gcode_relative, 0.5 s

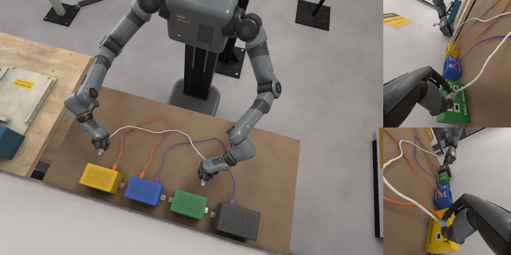R 722 -228 111, 56 9 -82, 22 94 26, 3, tips 15 32 123, 25 59 125, 6 45 63, -14 43 56. L 705 241 115, 56 -3 -82, -33 91 -26, 2, tips 15 -33 123, 25 -59 124, 6 -45 63, -14 -43 56. Base. Camera 883 188 1085, -36 -7 -93, -31 95 5

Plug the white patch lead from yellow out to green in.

T1 G91 G1 X0.8 Y0.0 Z0.5 A0.0 B0.0 C0.2 S0.0
T1 M100 (thumb) -1.2 -1.4 0.9
T1 M100 (index) 0.0 1.0 1.0
T2 G91 G1 X0.3 Y-0.1 Z0.2 A0.0 B0.0 C0.0 S0.2
T2 M100 (thumb) -1.5 6.8 2.7
T2 M100 (index) 0.0 -6.2 2.6
